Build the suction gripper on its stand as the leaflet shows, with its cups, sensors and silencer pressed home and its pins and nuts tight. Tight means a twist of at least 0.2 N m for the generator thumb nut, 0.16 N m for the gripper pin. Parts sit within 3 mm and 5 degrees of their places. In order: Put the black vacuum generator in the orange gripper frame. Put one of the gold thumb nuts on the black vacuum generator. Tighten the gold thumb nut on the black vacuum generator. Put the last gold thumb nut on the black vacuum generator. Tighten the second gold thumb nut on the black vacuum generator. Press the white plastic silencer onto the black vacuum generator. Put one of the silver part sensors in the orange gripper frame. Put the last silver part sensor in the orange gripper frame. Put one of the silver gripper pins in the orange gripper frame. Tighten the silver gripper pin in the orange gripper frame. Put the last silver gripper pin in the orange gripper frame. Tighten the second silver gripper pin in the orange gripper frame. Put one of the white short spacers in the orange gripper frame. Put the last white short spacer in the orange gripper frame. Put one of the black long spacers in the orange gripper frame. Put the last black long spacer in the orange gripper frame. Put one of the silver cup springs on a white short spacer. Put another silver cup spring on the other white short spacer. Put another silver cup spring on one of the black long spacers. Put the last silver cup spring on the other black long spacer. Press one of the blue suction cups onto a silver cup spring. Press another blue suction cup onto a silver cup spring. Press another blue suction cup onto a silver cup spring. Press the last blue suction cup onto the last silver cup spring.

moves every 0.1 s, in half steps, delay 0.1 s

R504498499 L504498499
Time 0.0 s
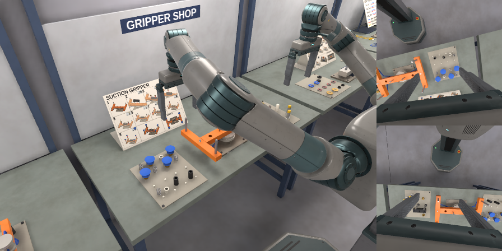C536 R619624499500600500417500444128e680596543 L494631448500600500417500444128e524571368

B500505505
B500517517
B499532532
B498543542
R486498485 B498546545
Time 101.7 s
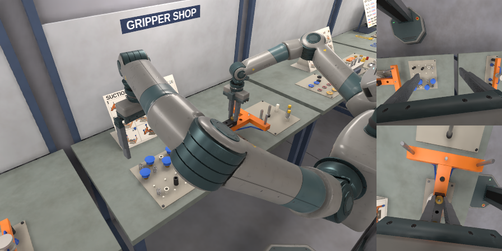C536 R559690522500600500561500420025e640597530 L469631401500600500428500431128e513571327

hold
hold
R502498498500456502515
R502498498500410500510
R504500499500380500500
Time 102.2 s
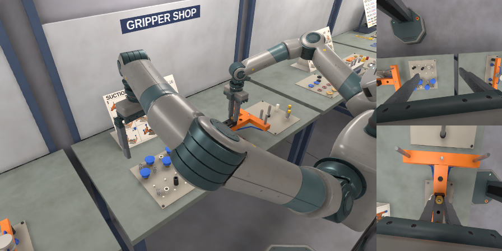C536 R559690522500600500560500420040e640597530 L469631401500600500428500431128e513571327

R504500499500374500500e502528513
R504498501500372500500e502526511
R504498501500372500500e502526511
R504496501500372500500e502530511
R504498501500372500500e502530511
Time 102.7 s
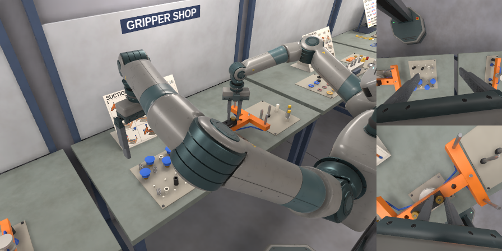C536 R559690522500600500600500503035e641603533 L469631401500600500428500431128e513571327

R504498501500372500500e502528511
R504498501500372500500e501526508
R504500501500372500500e501526508
R504500501498372500500e501526506
R502498498498372500500e499524506
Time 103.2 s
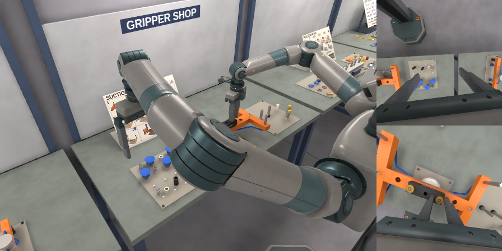C536 R559690522500600501552499585035e642608535 L469631401500600500428500431128e513571327

R502500500500372500500e499524506
R502498500500372502500e499522506
R504500501500372500500
R502498498500372500500
R502498498500372500500
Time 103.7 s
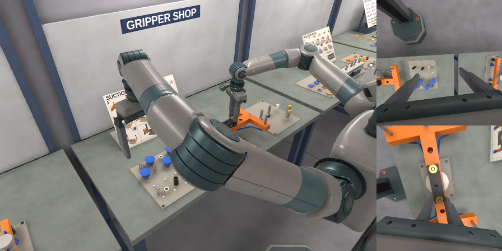C536 R559690522500600500448500586035e643614537 L469631401500600500428500431128e513571327

R502498498500372500500
R502500500500372500500e496516501
R504498501500372500500e496514501
R504500501500372500500e496514501
R504498499500372500500
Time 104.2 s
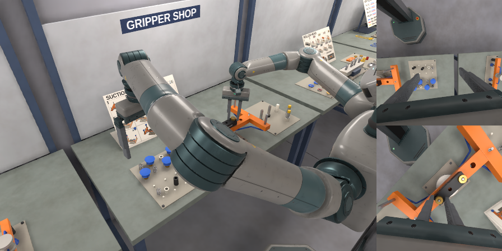C536 R559690522500600500400500504035e643617538 L469631401500600500428500431128e513571327

R502498498500372500500
R502498500500372500500
R502498502500380500500
R502498500500416500500
R502498500500458500500
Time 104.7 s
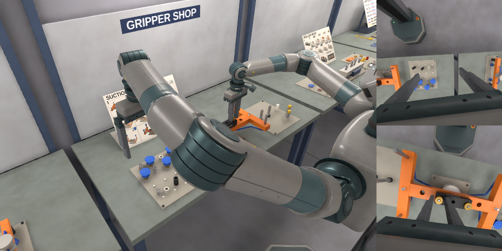C536 R559690522500600500439500420035e643621538 L469631401500600500428500431128e513571327

hold
R502498500500498500465
hold
hold
R502498498
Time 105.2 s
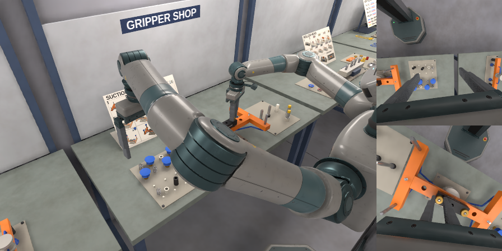C536 R559690522500600500449500414025e643621538 L469631401500600500428500431128e513571327

R502500498500504500500
R502504498500516500500e496496497
R502510500500536500500
R502512498500572500500
R504512499500606500500
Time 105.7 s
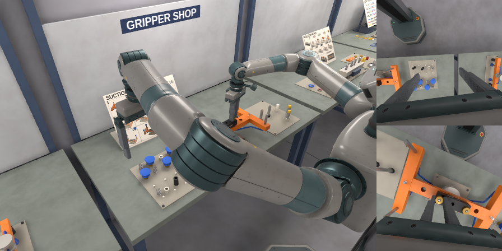C536 R559690522500600500437500422025e643620538 L469631401500600500428500431128e513572327

R504512499500626500500
R502512498500634500500e498494498
R502510498500636500500e496490497
R502508500500638500500e496488497
R502508500500638500500e496490497
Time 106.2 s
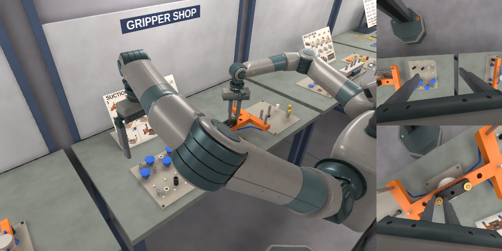C536 R559691522500600500400500506025e643618538 L469630401500600500428500431128e513572328

R504508503500638500500e498490498
R504508503500638500500e498490498
R506508503500638500500e497490495
R506508501500638500500e497488495
R506508501500638500500e497488495
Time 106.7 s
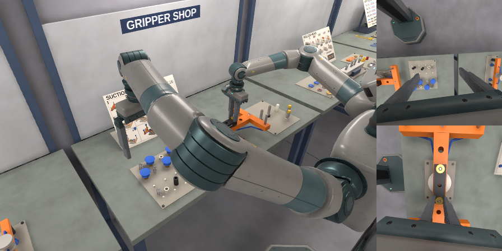C536 R559691522500600500455500590026e642614537 L469631401500600500428500431128e513571327

R504508499500638500500e495488495
R504508499500638500500e495486495
R504508499500638500500e495486495
R502508500500640500500e493484493
R500508500500638500500e491484492
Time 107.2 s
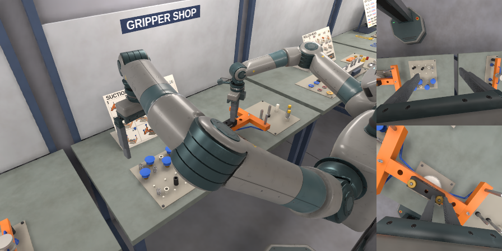C536 R559691522500600500563500577026e642609535 L469631401500600500428500431128e513571327

R502508500500638500500e493484493
R504508501500638500500e494482491
R504508501500638498500e490480488
R504508499500638500500
R504508499500638500500
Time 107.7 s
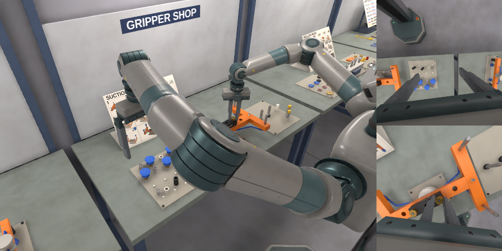C536 R559691522500600500600500494025e642604534 L469631401500600500428500431128e513571327

R504508499500638500500
R504508499500630500500
R502508498500592500500
hold
hold
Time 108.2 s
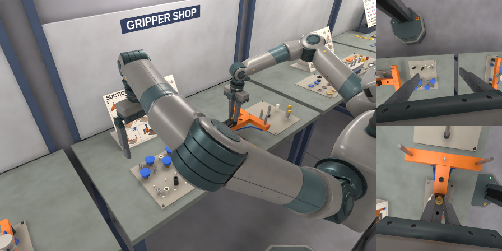C536 R559691522500600500557500418025e641599531 L469631401500600500428500431128e513571327

hold
hold
R502500500
R502494500500502500514
R502490498500502500510
R502490498500494500500
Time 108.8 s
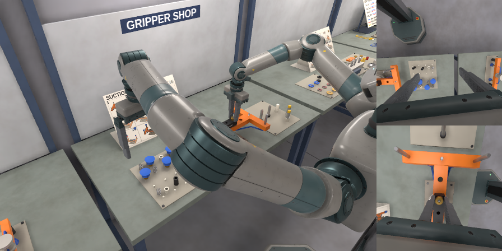C536 R559690522500600500556500417039e641599531 L469631401500600500428500431128e513571327

R504494499500458500500
R504498499500416500500
R504502501500386500500e500526510
R502502500500374500500e500526510
R502502500500372500500e500528510
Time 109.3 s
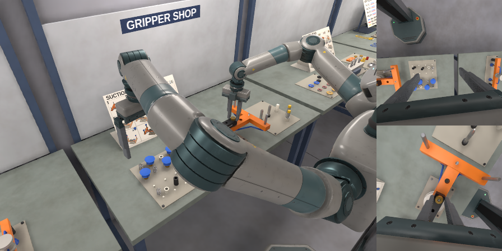C536 R559690522501600500593500464035e641602533 L469631401500600500428500431128e513571327

R502498498500372502500e500528510
R502498498500372500500
R504498499500370500500
R502498500500370500500
R502500500500372500500
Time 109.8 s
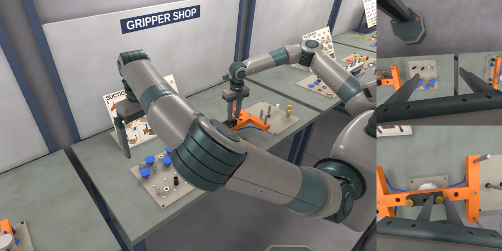C536 R559690522500600500586500551035e642606534 L469631401500600500428500431128e513571327

R502498500500372500500e499522506
R504500499500372500500e499520506
R504500501500372500500e499520506
R504500501498372500500e499522506
R502500500498372500500
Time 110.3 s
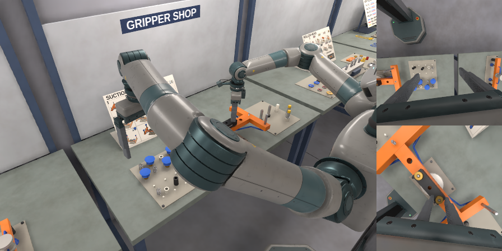C536 R559690522500600500505500600035e643611536 L469631401500600500428500431128e513571327

R502498500500372500500
R502498498500372500500
R503498496500370500500
R504498499500370500500e498516502
R504498499500372500500e498514502
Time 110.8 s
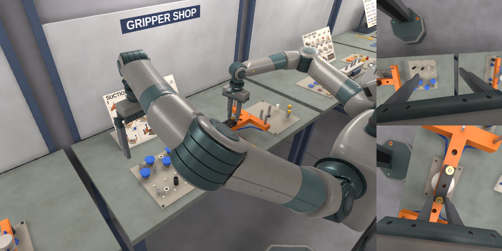C536 R559690522500600500413500550035e643616537 L469631401500600500428500431128e513571327

R504498501498372500500e498514502
R504498501498372500500
R504500501500372500500
R504500501500372500500
R502500500500372500500
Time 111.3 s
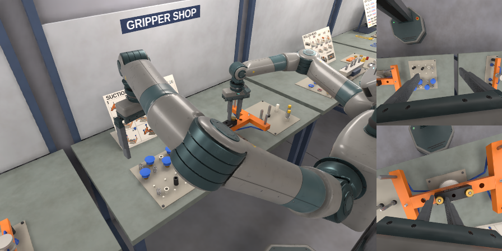C536 R559690522500600500407500464035e643619538 L469631401500600500428500431128e513571327

R502500498500370500500e494512499
R502498498500370500500e496510499
R502498498500378500500e496508499
R502498500500416500500
R502500500500458500500
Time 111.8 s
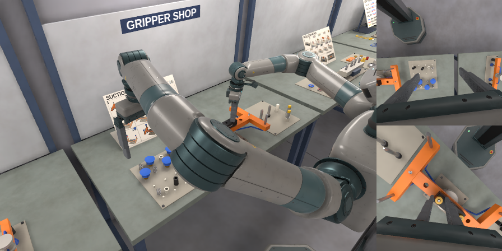C536 R559690522501600500477500403035e643621538 L469631401500600500428500431128e513572327

hold
R502498500500498500465
hold
hold
hold
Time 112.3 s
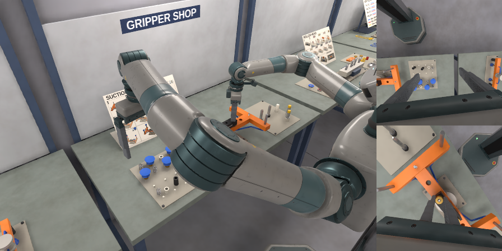C536 R559690522501600500488500401025e642622538 L469631401500600500428500431128e513571327

R504498499500504502500
R504504499500518502500
R505508497500538500500
R505510497500574500500
R503508496500606500500
R502506498498626500500
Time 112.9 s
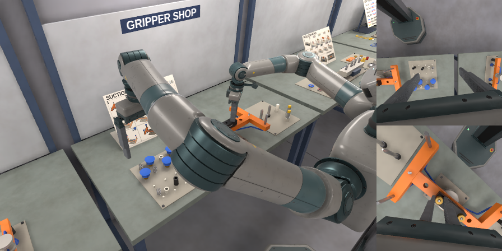C536 R559691522500600500459500409026e643622538 L469631401500600500428500431128e513571327

R502506500500634500500e494490497
R502506500500638500500e496488497
R502506498500638500500e496488497
R502506500500638500500e494492497
R504506499500636500500e496492497
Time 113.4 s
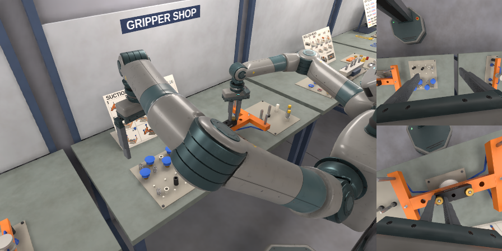C536 R559691522500600500400500497026e643618538 L469631401500600500428500431128e512571327

R504506499500636500500e497490495
R504506499500636500500e497490495
R502506498500638500500e497490495
R504508499500638500500e496490497
R506508501500638500500e496488497
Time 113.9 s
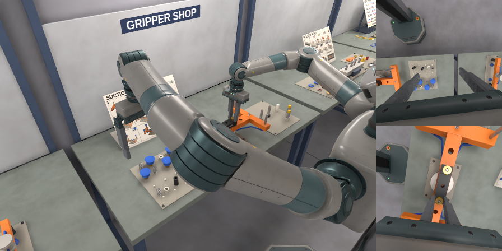C536 R559691522500600500447500585026e642615537 L469631401500600500428500431128e513571327

R506508499500636500500e496488497
R504508499498636500500e495490495
R502508498500636500500e493488493
R502508498500638500500e495488495
R504508499500638500500e493486495
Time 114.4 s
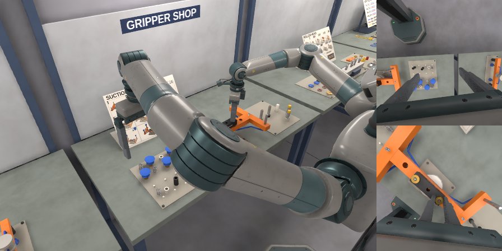C536 R559691522499600500537500593026e643612536 L469631401500600500428500431128e513571327

R506508499500636500500e493484493
R504508499500636500500e493484493
R504508499500636500500e492484490
R504508501500638500500e493484493
R504508499498638498500e490482490
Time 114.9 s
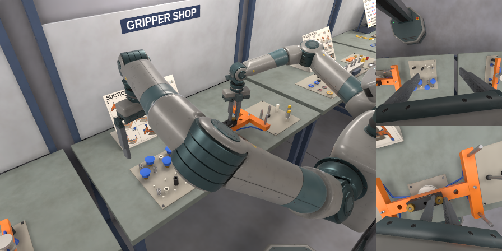C536 R559691522500600501600500505026e642606534 L469631401500600500428500431128e513571327

R502508498498638500500e490480490
R502508498500638500500
R502508498502630500500
R502508498498590498500
R502508498500546500500
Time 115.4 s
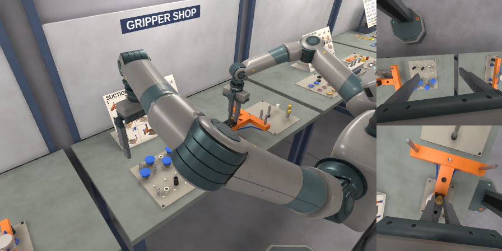C536 R559691522500600500565500424025e641601532 L469631401500600500428500431128e513571327

R502508498500516500500
hold
hold
R502502500
R502496500500502500515
R504494499500500500510
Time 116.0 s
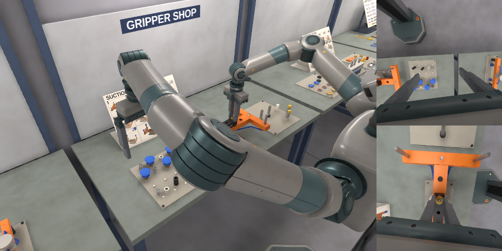C536 R559691522500600500556500417025e641600532 L469631401500600500428500431128e513571327

R504490499
R506472499
R512456502
R535454520500498500500
R562464541
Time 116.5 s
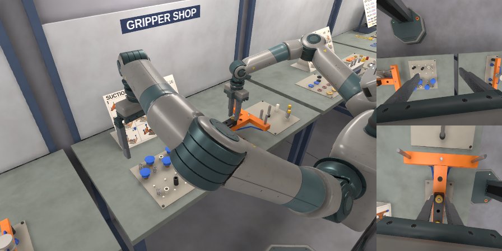C536 R559687522500600500556500417035e642598532 L469631401500600500428500431128e513571327

R586484562500498500500
R596496574500498500500
R600506577500498500500
R596508576500498500500e590516522
R598512576500498500500e588518518
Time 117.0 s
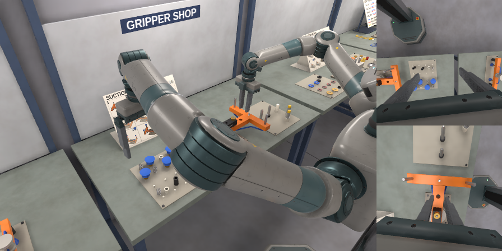C536 R579683536500600500557500418035e665599538 L469631401500600500428500431128e513571327

R600514579500498500500
R600518579500498500500
R598522576500498498500
R596522576500496498500
R595522574
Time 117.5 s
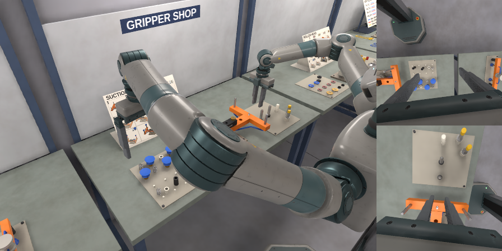C536 R598687552500600500559500419035e682603540 L469631401500600500428500431128e513571327

R595520574e569526502
R593522571502498500500e565524499
R593522569e563528499
R593526569e561548501
R593530573500498498500e553550499
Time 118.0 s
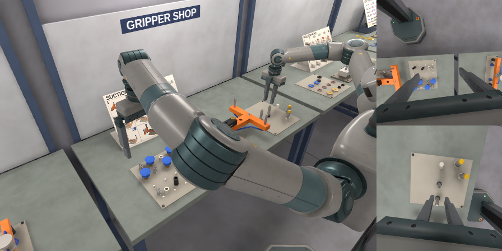C536 R619692569500600500560500420035e698610541 L469631401500600500428500431128e513571327

R587534572
R574538562500496500500
R563540546
R542540528
R523534516502498498500
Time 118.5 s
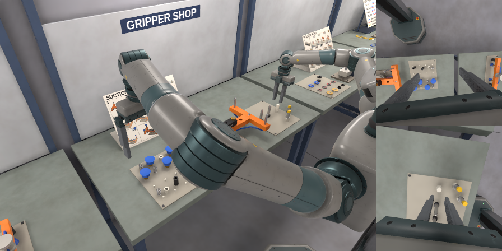C536 R637700583500600499562499422035e709619540 L469631401500600500428500431128e513572328

R509522506
hold
hold
hold
hold
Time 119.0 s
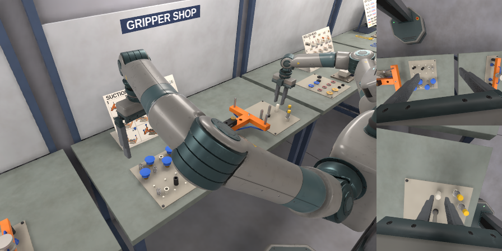C536 R640705586501600500563500422035e710621540 L469631401500600500428500431128e513572328

hold
hold
R499498496
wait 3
R501500504
R501506508
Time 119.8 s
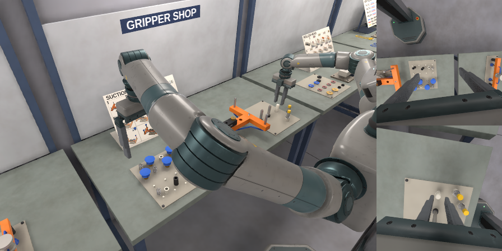C536 R639705585501600500563500422035e710621540 L469631401500600500428500431128e513572328

R501516508
R501526504
R502536500
R502542498
R502538500
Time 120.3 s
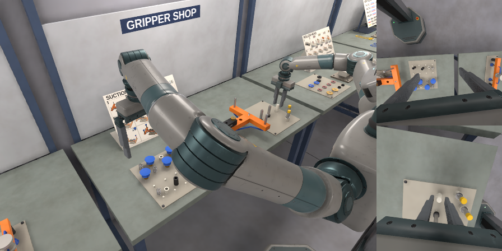C536 R640711587501600500563499422035e709623541 L469631401500600500428500431128e513572328

R502526502
R502514500
hold
hold
hold
R500498498500500500465
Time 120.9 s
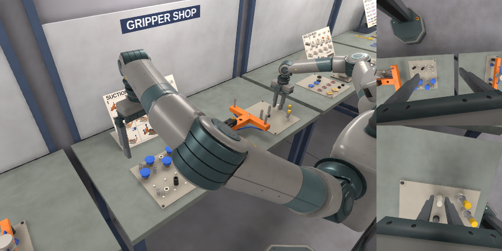C536 R640715587501600500563500422035e708625541 L469631401500600500428500431128e513572328

hold
hold
hold
R502490498
R502478498e496486499
